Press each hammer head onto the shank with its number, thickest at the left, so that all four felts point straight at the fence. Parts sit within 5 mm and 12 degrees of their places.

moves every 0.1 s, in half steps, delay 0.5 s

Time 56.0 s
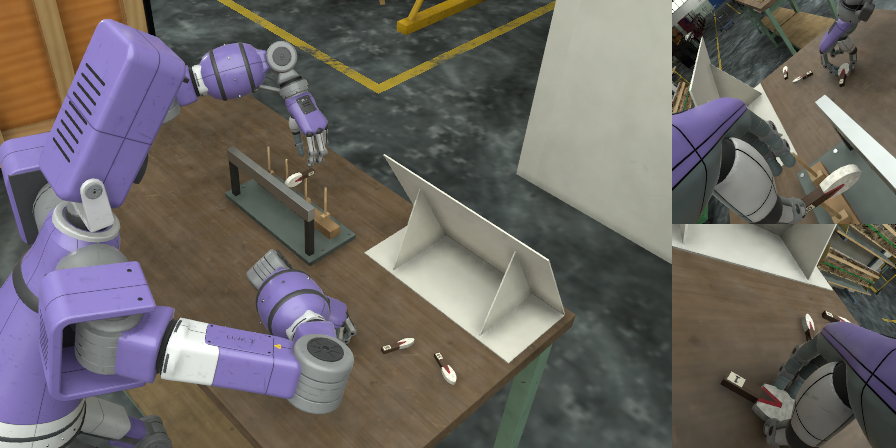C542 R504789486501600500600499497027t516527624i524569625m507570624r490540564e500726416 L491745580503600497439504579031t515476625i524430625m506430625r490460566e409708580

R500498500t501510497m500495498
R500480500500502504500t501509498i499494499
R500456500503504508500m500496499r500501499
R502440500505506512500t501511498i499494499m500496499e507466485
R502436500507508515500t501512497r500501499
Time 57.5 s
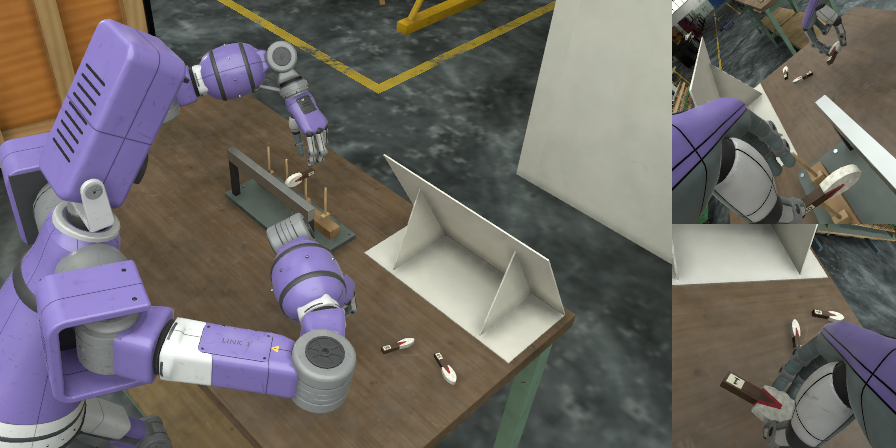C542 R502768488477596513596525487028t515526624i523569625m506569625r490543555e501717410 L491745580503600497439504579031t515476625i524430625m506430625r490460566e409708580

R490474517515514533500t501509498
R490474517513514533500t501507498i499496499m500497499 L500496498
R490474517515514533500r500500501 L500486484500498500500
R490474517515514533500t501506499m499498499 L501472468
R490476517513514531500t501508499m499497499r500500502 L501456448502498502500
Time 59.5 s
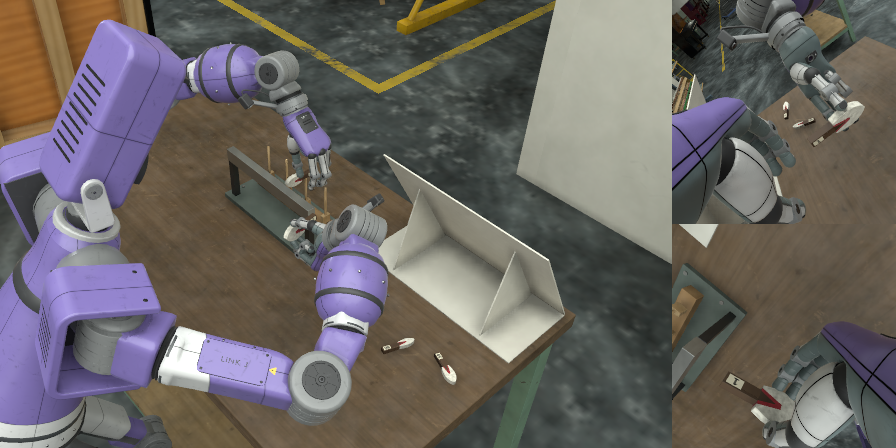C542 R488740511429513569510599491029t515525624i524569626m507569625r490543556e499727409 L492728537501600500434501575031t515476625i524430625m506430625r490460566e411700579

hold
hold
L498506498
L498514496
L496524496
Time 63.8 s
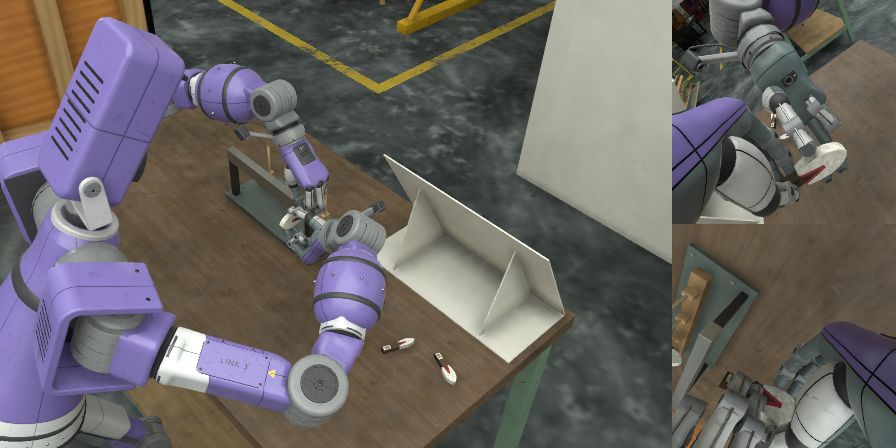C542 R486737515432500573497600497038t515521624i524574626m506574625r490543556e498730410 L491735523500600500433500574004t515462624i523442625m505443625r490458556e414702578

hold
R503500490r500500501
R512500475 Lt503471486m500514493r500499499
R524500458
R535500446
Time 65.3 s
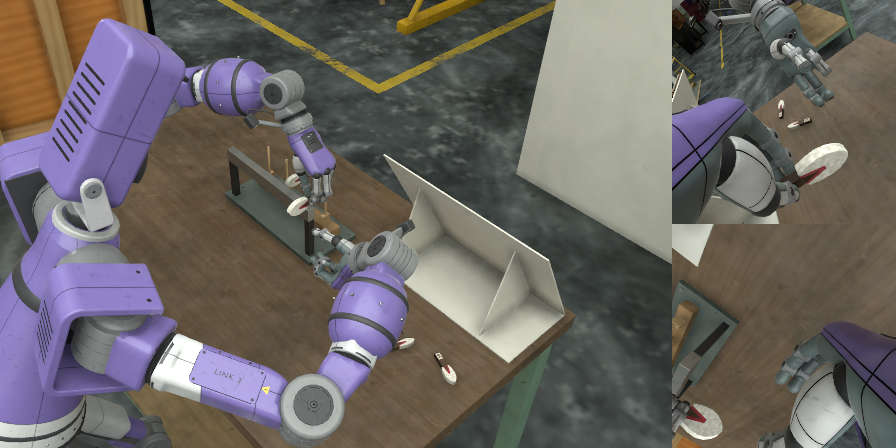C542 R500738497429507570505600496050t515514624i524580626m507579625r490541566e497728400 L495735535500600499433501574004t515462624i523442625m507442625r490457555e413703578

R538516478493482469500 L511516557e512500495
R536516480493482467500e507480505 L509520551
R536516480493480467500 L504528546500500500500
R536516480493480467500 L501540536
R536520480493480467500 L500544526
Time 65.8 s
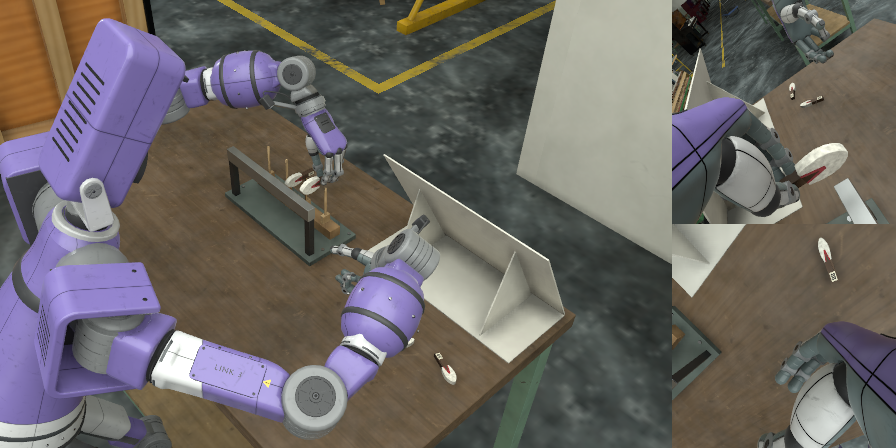C542 R510742489424525560527596493050t515514624i524580626m507579625r490541566e498724401 L500738554499600497434501575004t515462624i523442625m507442625r490457555e416705577

R536518480493480465500 L500536518500500500500
R536518480493480465500 L499520510
R536520480493480465500 L498510504
R536520480493480465500 L500502500
R536518480493480467500
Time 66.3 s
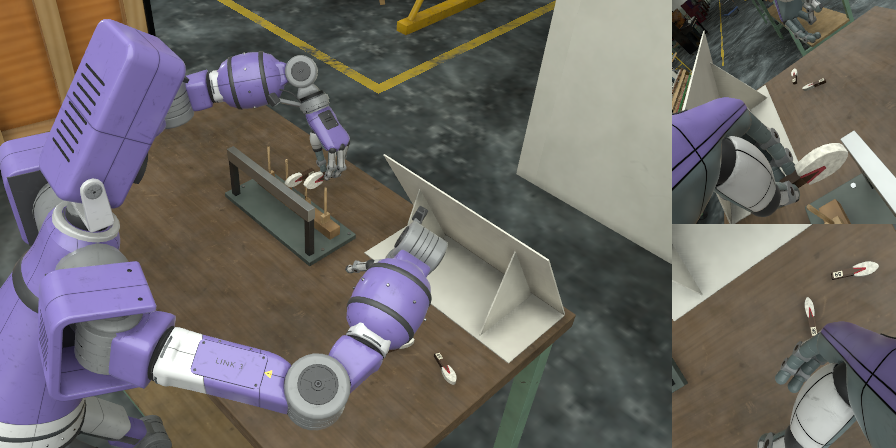C542 R520747484426550545554584495050t515514624i524580626m507579625r490541566e499720403 L502745566499600497434501575004t515462624i523442625m507442625r490457555e418707576

R536518478493482469500
R536522478493482469500
R536522478495484468500
R536524480495484470500
R538526482493484471500
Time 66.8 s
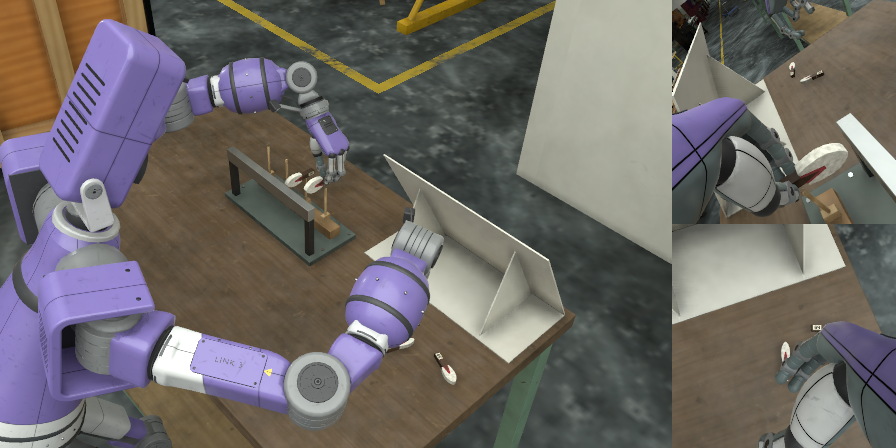C542 R530753478439573529577564502050t515514624i524580626m507579625r490541566e499718402 L502749567499600497434502575004t515462624i523442625m507442625r490457555e418710576

R539528484493484473500
R539528484496484474500
R540528482496486474500e495502486
R542530482496486474500
R543530484496486474500
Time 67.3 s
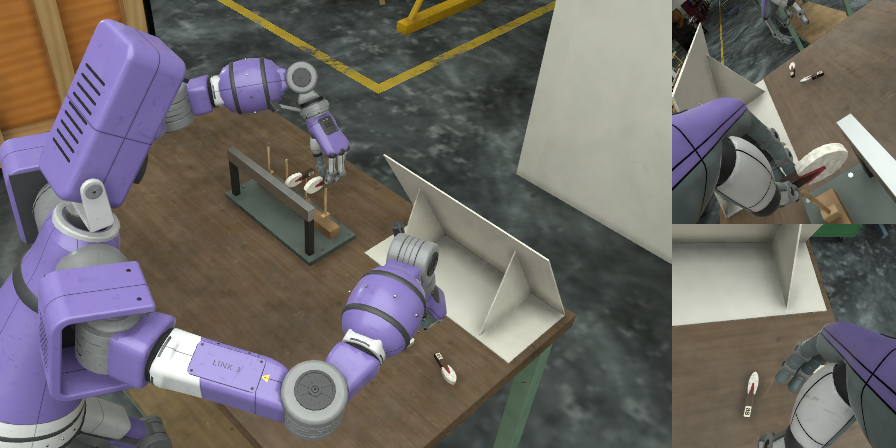C542 R540759472457589516590541513050t515514624i524580626m507579625r490541566e498718398 L502749567499600497434502575004t515462624i523442625m507442625r490457555e418710576

R541536484494486474500
R541534486494486474500
R537532486496486476500
R531528489498488478500
R525524490498490482500
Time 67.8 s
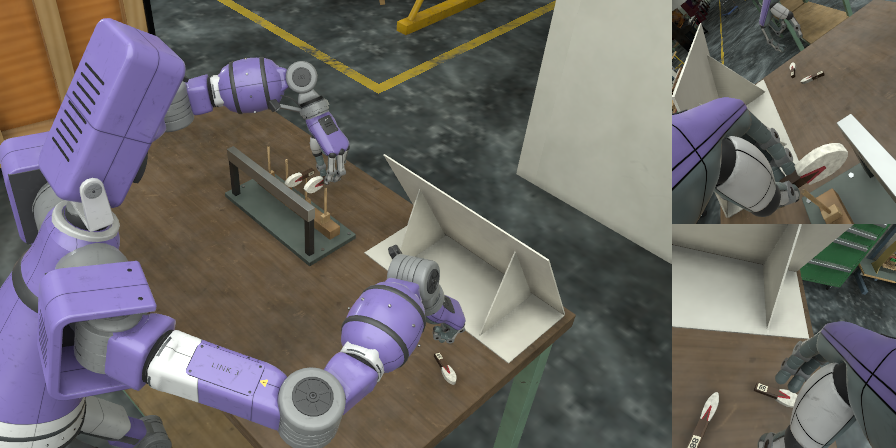C542 R551766468477597507595521524050t515514624i524580626m507579625r490541566e497720396 L502749567499600497434502575004t515462624i523442625m507442625r490457555e418709576

R518518494497494488500
R512510497497496492500
R504504500500498496500
hold
R500500500
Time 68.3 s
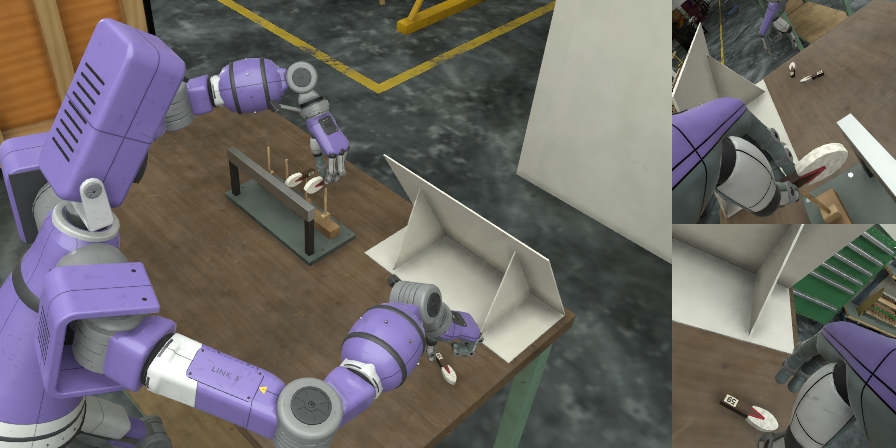C542 R561775465497600502594502535050t515514624i524580626m507579625r490541566e496723394 L502749567499600497434502575004t515462624i523442625m507442625r490457555e418710576

Lt503472487i498515494m498515492
L500502500
L500506500
L500510500
L500512498
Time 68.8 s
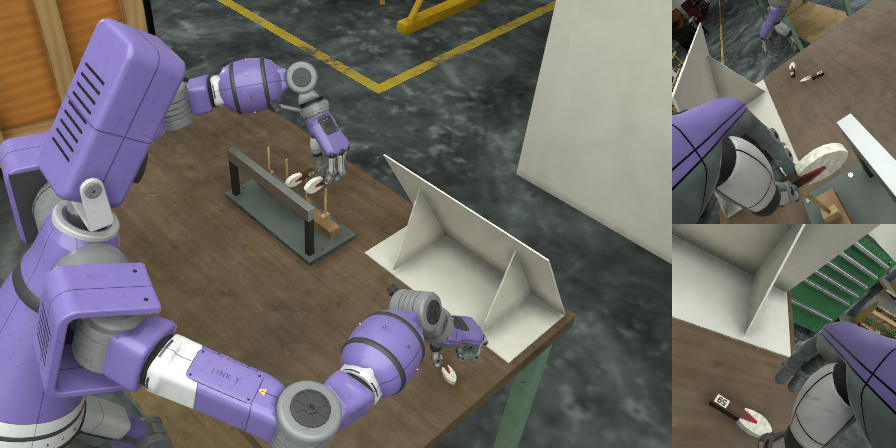C542 R564776464502600501593498537050t515514624i524580626m507579625r490541566e495725393 L502749567499600497434502575004t515462624i523442625m507442625r490457555e418709576

L500514498
L498512498
L498510500
L500508500
hold
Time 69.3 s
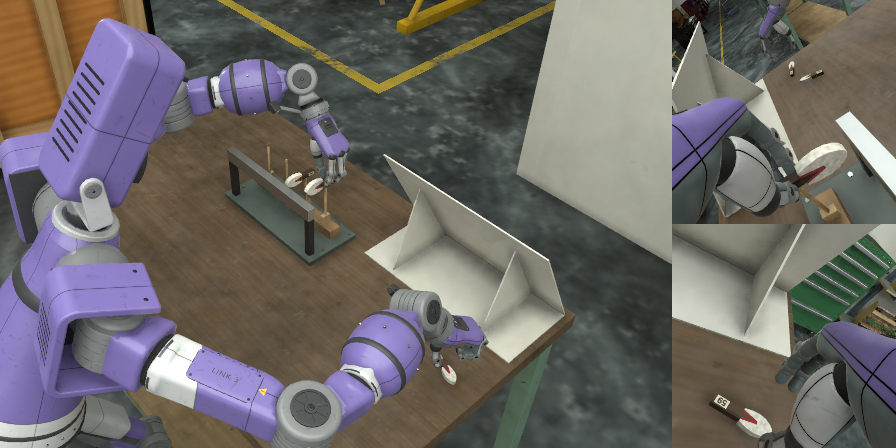C542 R564776464502600501593498537050t515514624i524580626m507579625r490541566e496725393 L502751567499600497434502575004t515462624i523442625m505443625r490457555e418710576

hold
hold
L500502500
hold
L500504500
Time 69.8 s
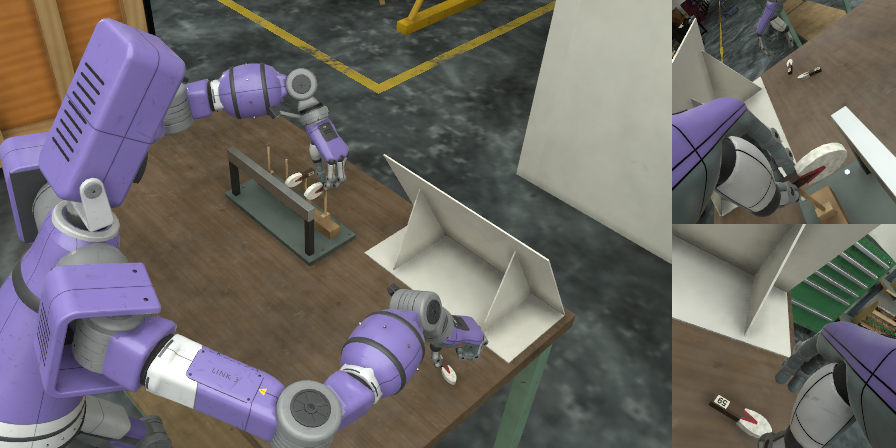C542 R564776464501600501593498537050t515514624i524580626m507579625r490541566e496725393 L502753567499600497434502575004t515462624i523442625m505443625r490457555e417711576

L500504500
L500506500
L500506500t502472487m500514493
L500508500
L500508500
L500510500
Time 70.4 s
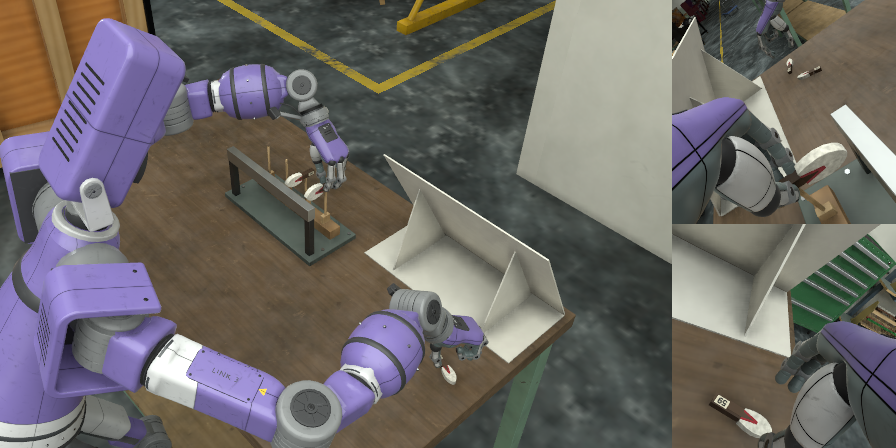C542 R564776464501600501593498537050t515514624i524580626m507579625r490541566e496725393 L502754567499600497434502575004t515462624i523442625m505443625r490457555e417712576

L500510500
L500510500
hold
hold
hold
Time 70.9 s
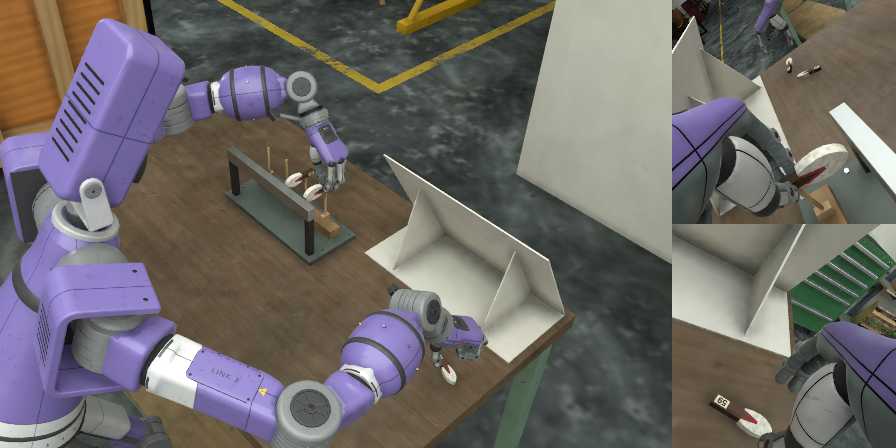C542 R564776464502600501593498537050t515514624i524580626m507579625r490541566e496725393 L502755567499600497434502575004t514462624i523443625m507443625r490457555e417712576

L500512500
L500514500
L500514500
L500516500t504471487i498514494m498515492
L500518500
L500520500
L500518500t505471487i497512495m500514494
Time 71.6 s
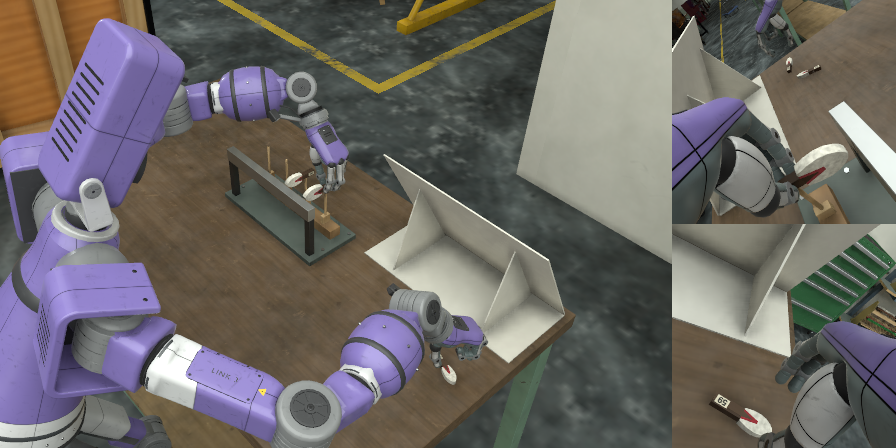C542 R564776464502600501593498537050t515514624i524580626m507579625r490541566e496725394 L502755567499600497434502575004t514462624i523443625m507443625r490457555e417713576

L500516500
hold
L500516500
Li498513495m498514493
hold
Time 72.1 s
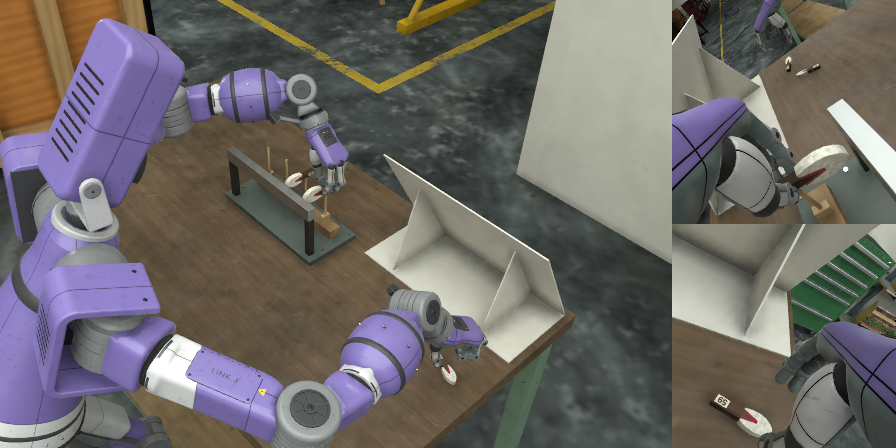C542 R564776464502600501593498537050t515514624i524580626m507579625r490541566e496725393 L502756567499600497434502575004t514463624i524444625m505443624r490457555e417713576

hold
L500512500
L500508500
L500504500
L500500500
L500498500
L500496500
hold
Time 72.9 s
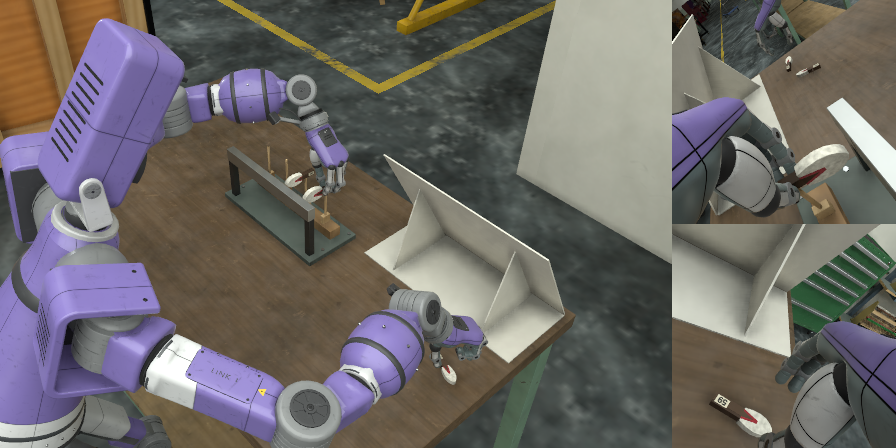C542 R564776464502600501593498537050t515514624i524580626m507579625r490541566e496725394 L502757567499600497434502575004t515463624i525444625m506443624r490457555e417713576

hold
hold
hold
L500496500
Lt505470486
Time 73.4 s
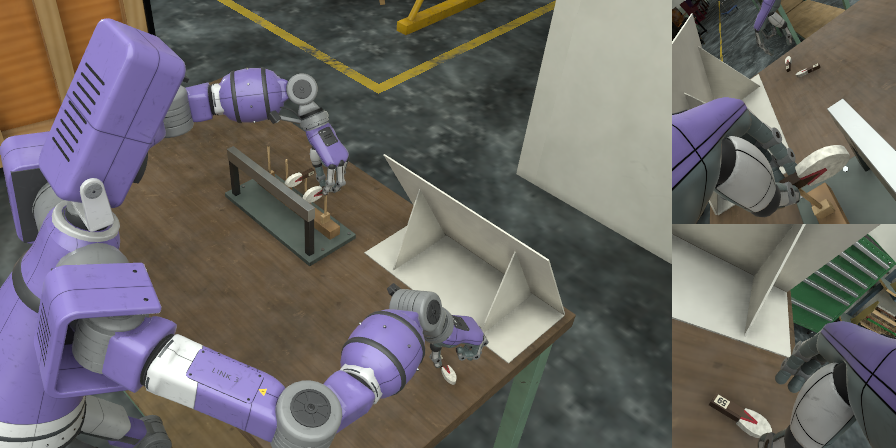C542 R564776464501600501593498537050t515514624i524580626m507579625r490541566e496725393 L502756567499600497434501575005t515463624i525443625m506443625r490457555e417713576

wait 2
Rt500505500i500495500m500495500 Lt502484495i498507498m499507497
Lt499500500i500501500m500501500
Rt500503500i500498500m500499500 Lt500501500i500499500m500499500
Rt500511499i500495499m500495499r500500498 L500496500t500501500i500498500m500498500
Rt500501500i500497500m500499500r500499500 Lt500501499i500498499m500498499
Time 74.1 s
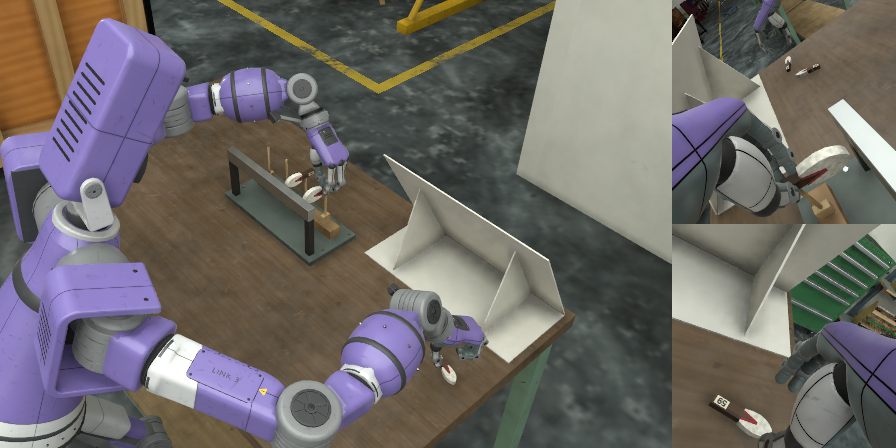C542 R564776464501600501593498537050t515514624i524580626m507579625r490541566e496725393 L502756567499600497434501575005t515463624i525443625m506443625r490457555e417713576

Rt500507499i500494499m500495499r500500499 Lt500502499i500497499m500497499
Rt499496500i500501500m500501500r500500501 Lt500509499i500492500m500492500r500502504
Lt500511500i499490500m500490500r500503506
Rm500502501 Lr500502508
Li499496500
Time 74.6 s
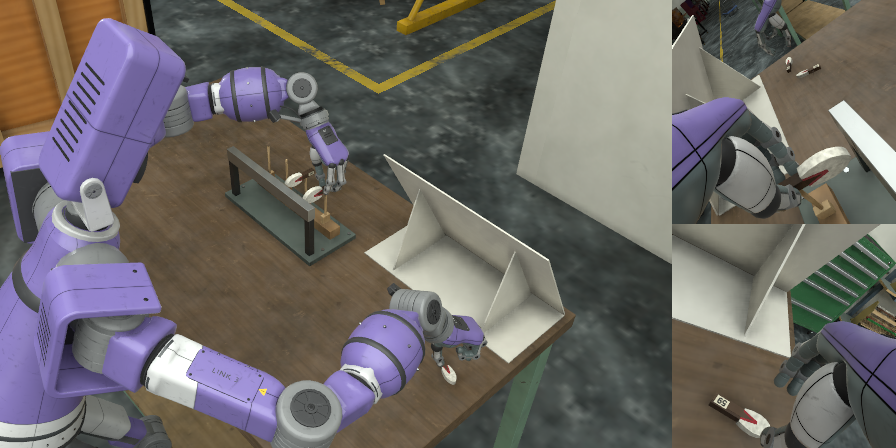C542 R564776464501600501593498537037t515522624i524574625m507574625r490541565e496725393 L502755567499600497434502575009t515465625i525441626m506441626r490457555e417713576

Lr500500504
Lr500500503
R500506500
R500516500
R498528500 L500496500
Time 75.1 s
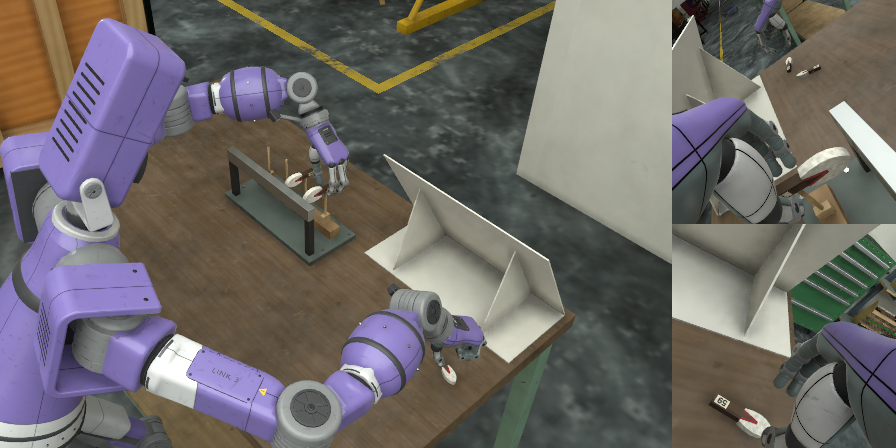C542 R564776464501600501593498537039t515520624i524574625m507574625r490540566e496725393 L502755567499600497434502575030t515476624i524431625m506430625r490460562e417713576

R498540500500502500500 L500488500
R500544500 L500474498
R498542498500502500500 L500464500
R500530500 L500462500e502476500
R500524498 L500464500
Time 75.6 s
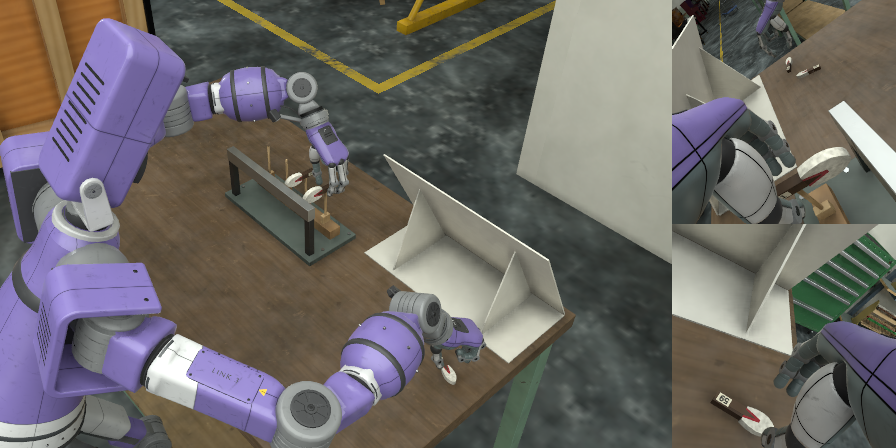C542 R564779464501600501593499537039t515520624i524574625m507574626r490540566e495725394 L502755567499600497434502575032t515477624i524430625m506430625r490459566e417713576

R500512500 L500472500
R500506500 L500482500
Rt500500501 L500488500
Rt501500501
hold
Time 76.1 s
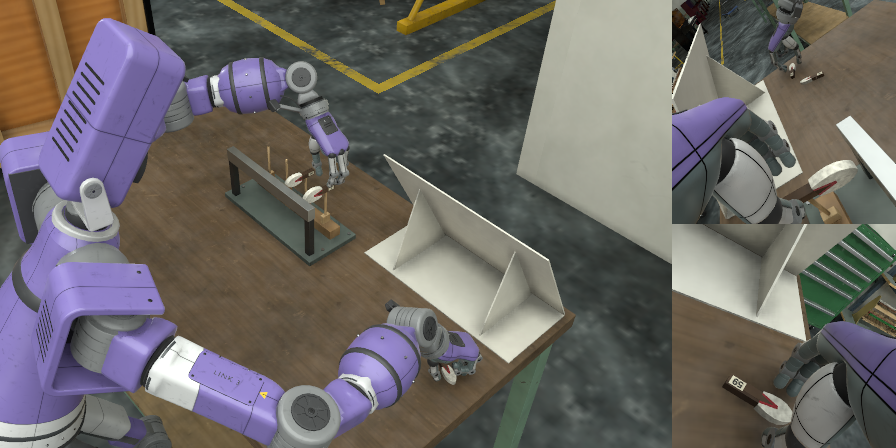C542 R563788464501600501593499536039t515520624i524574625m507574626r490540566e495730395 L502748567499600497434502575032t515477624i524430625m506430625r490459566e418710576

hold
hold
hold
L502502500
Rt501499500
hold
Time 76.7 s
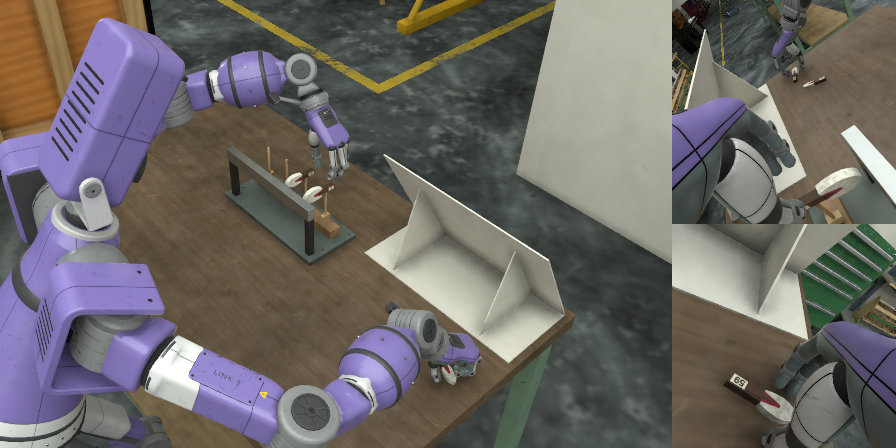C542 R564789464501600501593499536039t514520625i524574625m507574626r490540566e495730395 L502744567499600497434502575032t515477624i524430625m506430625r490459566e418707576

Rt502499500 L500502500
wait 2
Rt501506500i500495500m500494500
Rt500512500i500489500m500488500
Rt500512500i500488500m500488500
Rt500505499i500498500m500498499
Rt501514496i499494498m499494497r500500498
Rt502522493i498490497m499490496r500500497
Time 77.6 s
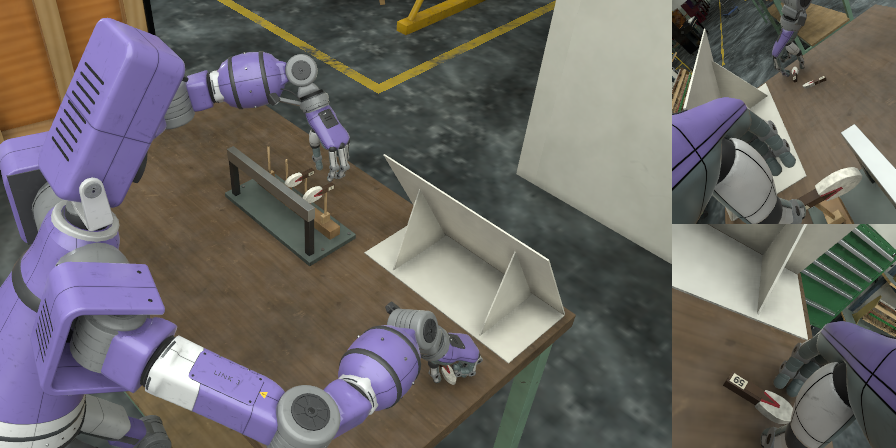C542 R564789464501600501593498536040t515519624i524574625m507574626r490540566e495730395 L502745567499600497434502575032t515477624i524430625m506430625r490459566e418707576

Rt503526491i498487496m499487495
Rt503526490i498486496m499487495r500500497
Rt503525491i499487496r500500497
Rt502522492i499489496m500489496
Rt502520493m500490496r500500497
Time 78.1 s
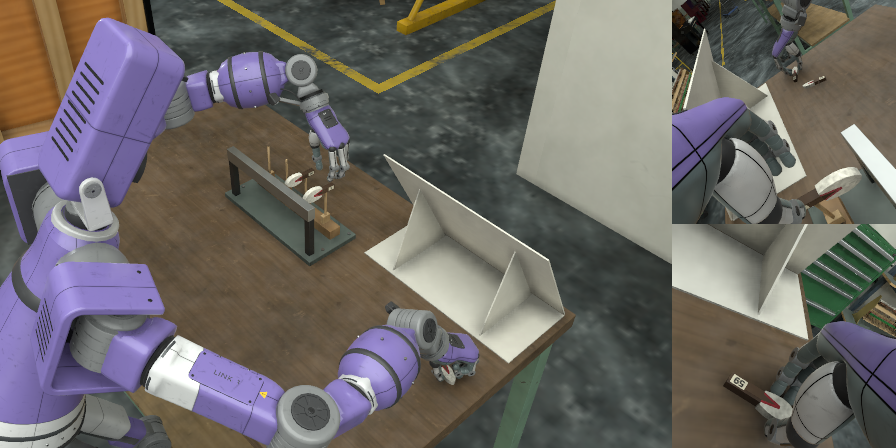C542 R563789464501600501593499536020t515529624i524564625m506564625r490540566e495730395 L502745567499600497434502575032t515477624i524430625m506430625r490459566e418707576

R500490500500502502500t501517495i498492498m500492497
R502468500501504506500t501515495i499493498m500493497r500501497
R502446500503506510500t501514496e510472499
R502436500504508516500t501512496i499493498m500494498r500501498
R494436503506512520500i499494498r500501498
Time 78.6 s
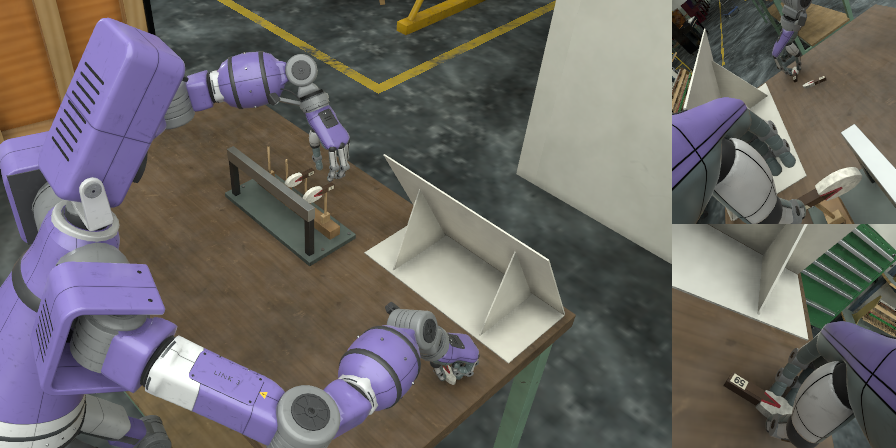C542 R564789464501600501593498536016t515532624i524562625m506562625r490540561e494730395 L502745567499600497434502575032t515477624i524430625m506430625r490459566e418707576

R485438507506514524500t501511497
R473450511506514526500r500501499
R467456515506514526500t501513496
R458458520507516527500 L500500500
R450462523507518529500
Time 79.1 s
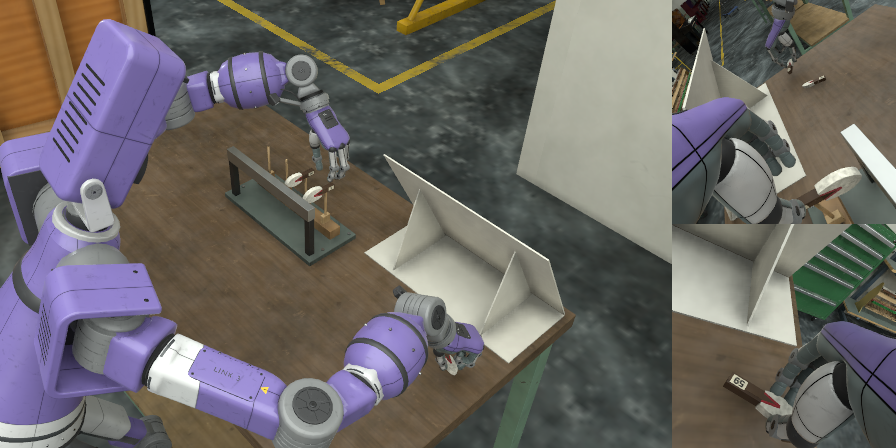C542 R563779464493600503595506531017t515531624i524563625m506562625r490542557e496726395 L502745567499600497434501575032t515477624i524430625m506430625r490459566e418708576

R446466527507518531500
R441470530507518533500e505486514
R439474532507518533500
R437472532507518533500
R437474532507518535500
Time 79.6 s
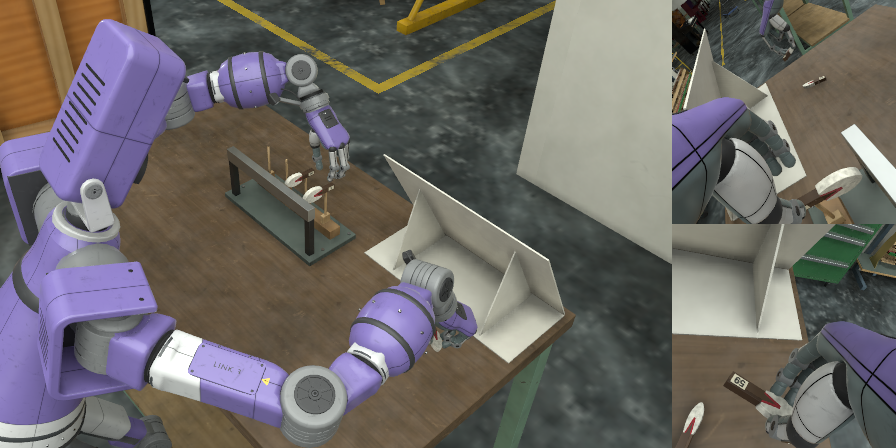C542 R554766467472595511595526519017t515531624i524562625m506562625r490543556e498721398 L502745567499600497434502575032t515477624i524430625m506430625r490459566e418708576

R441474532509518533500
R445476533509520533500
R449478533507518533500
R451478535507518533500
R453476535507518531500
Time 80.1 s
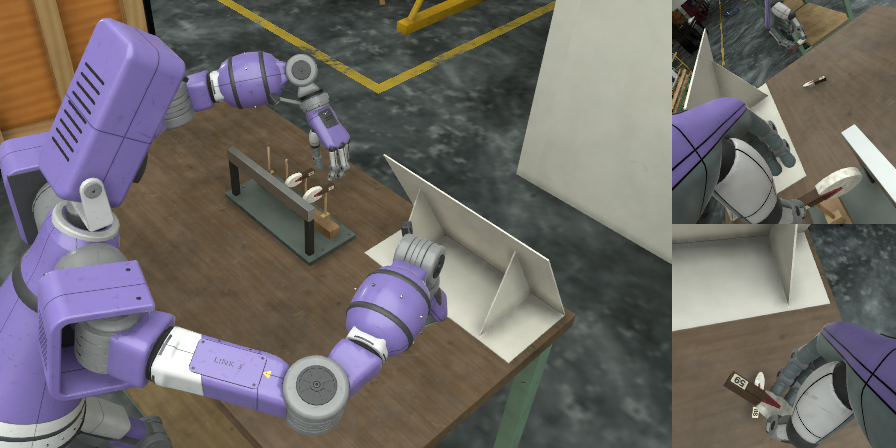C542 R538758476449583523586551507017t515531624i524563625m506562625r490543556e499718400 L502745567499600497434502575032t515477624i524430625m506430625r490459566e418707576

R451478535507518531500e503504508 L497492494
R451480535509516531500 L494476482
R449480537509516529500 L489456467
R449478537509516529500t500513496m500493497 L485440451502500498500e483468508
R447482539507516529500 L484442439
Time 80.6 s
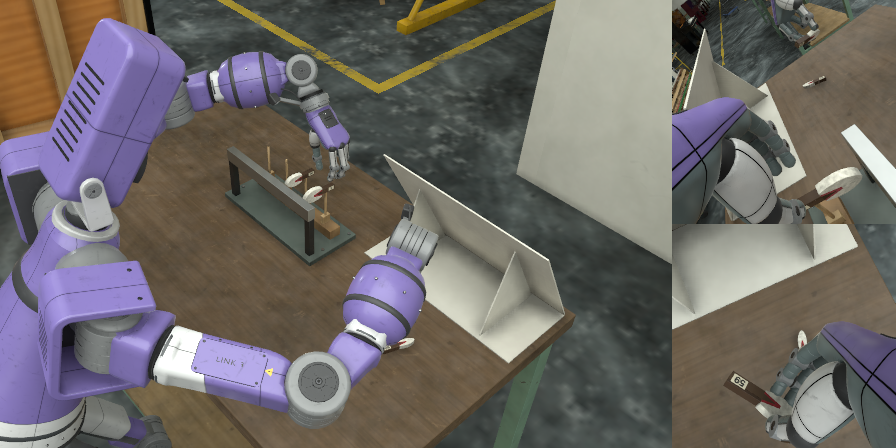C542 R523751485433563539568573498017t515531624i524563625m506562625r490543556e499720404 L502745567499600497434502575032t515477624i524430625m506430625r490459566e418708576

R446482541507516529500 L483450431502500500500
R446486541507518529500 L483468429
R444484543509518529500 L483478427502498500500
R444484545509516531500 L482484421
R444484547507516529500 L482490419
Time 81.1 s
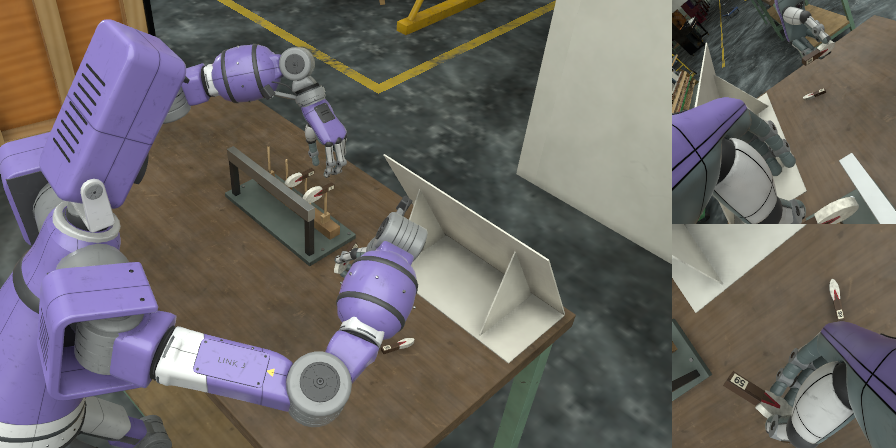C542 R510745495426541553546589495016t515531624i524563625m506562625r490543556e500722405 L500735559500600498434501575032t515477624i524430625m506430625r490459566e416705577

R448488545507516527500 L484494421500500500500e502486498
R456490540506514524500 L489496429
R465494531506510520500 L490496441
R476494522503508514500 L492498457500500500500
R485498513 L496500474
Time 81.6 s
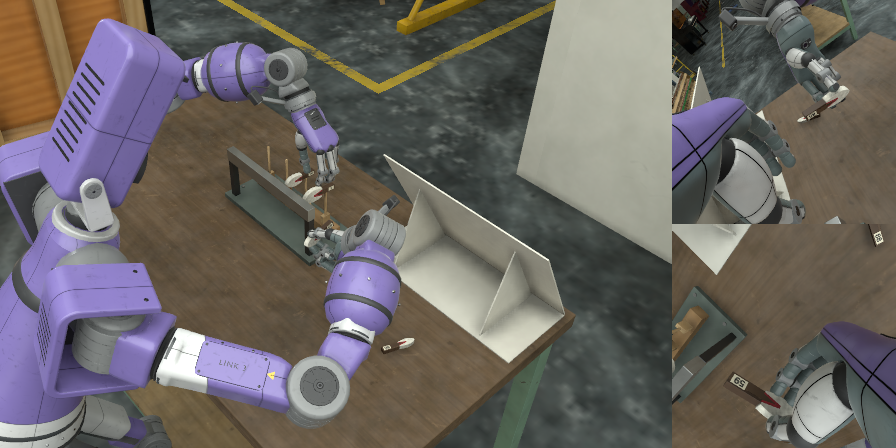C542 R496740506427518566520598496016t515531624i524562625m506562625r490543556e499727408 L495728540500600500433500574032t515477624i524430625m506430625r490459566e413700578

R493498507502502504500e500496498 L499500488
L500500498
hold
hold
hold
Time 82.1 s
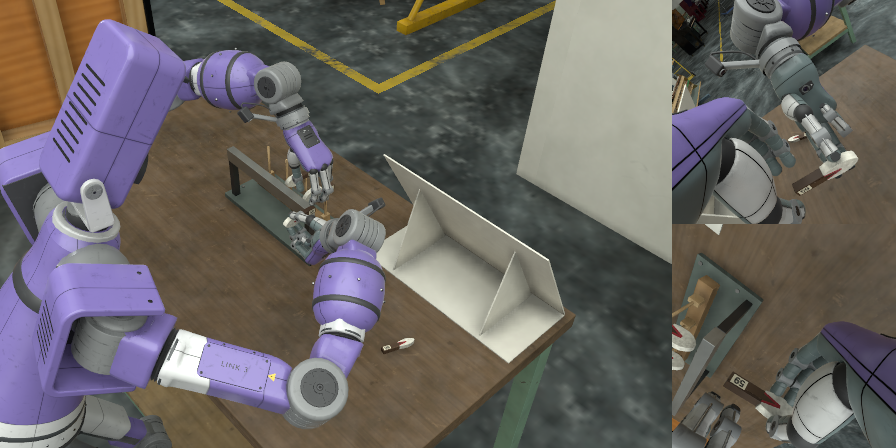C542 R487737515432503573503600498016t515531624i524562625m506562625r490543556e498732411 L493727525500600500433500574032t515477624i524430625m506430625r490459566e415698577

L498506498
L498512498
L496522496
L496526496
L495526494
L496520496
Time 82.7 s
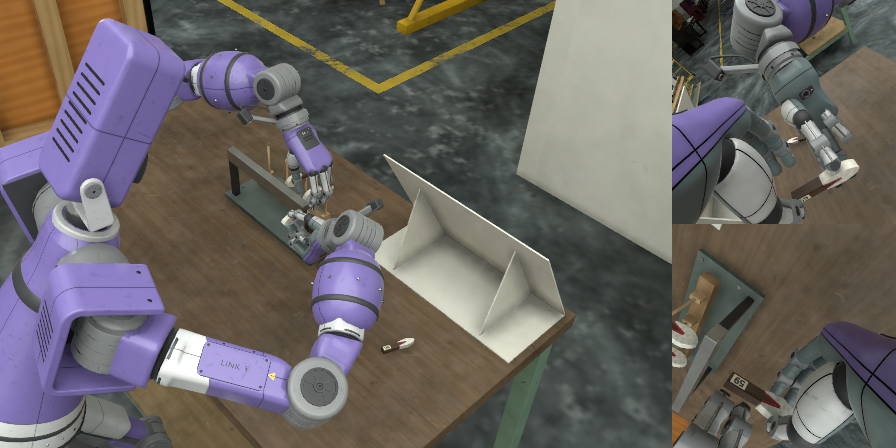C542 R486737515432502574502600499016t515531624i524562625m506562625r490543556e498731410 L493727525500600500433500574032t515477624i524430625m506430625r490459566e415698576

L496516496
Rt502513496 L498512498
hold
hold
hold
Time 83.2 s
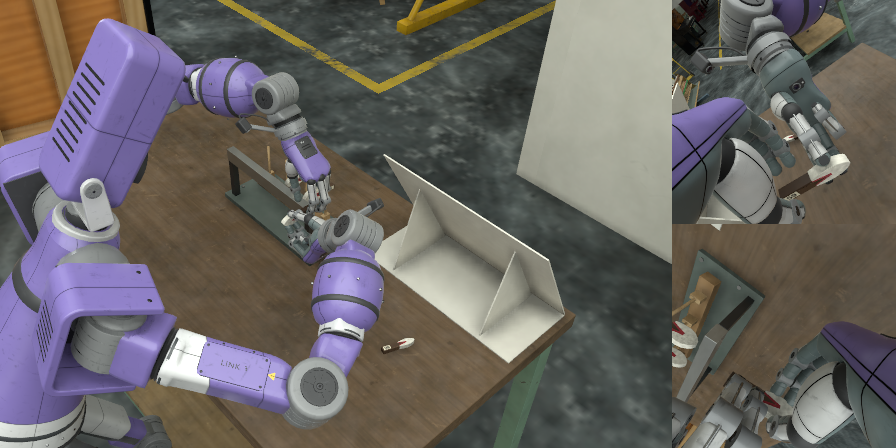C542 R486737515432502574502600499016t515531624i524562625m506562625r490543556e498731410 L492732524500600500433500574032t515477624i524430625m506430625r490459566e414700577

Lt500495500i500504500m500504500
hold
Lt500495500i500504500m500504500
Lt500496500i500505500m500504500
Lt500496500m500504500
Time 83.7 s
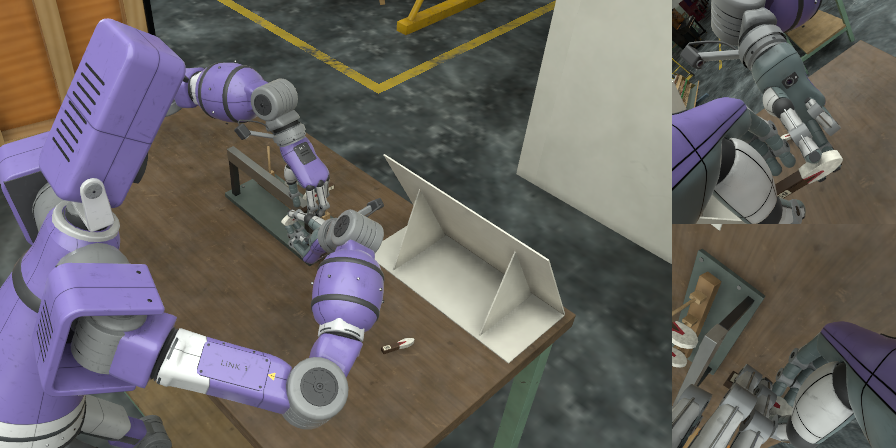C542 R486737515432502574502600499016t515531624i524563625m506562625r490543556e498731410 L491735523500600500433500574032t515477624i524430625m506430625r490459566e414701578

Lt500496500i500505500m500504500
Lt500496500i500505500m500504500
Lt500496500i500505500m500504500
Lt500496500i500505500m500504500
Lt500496500i500505500m500504500
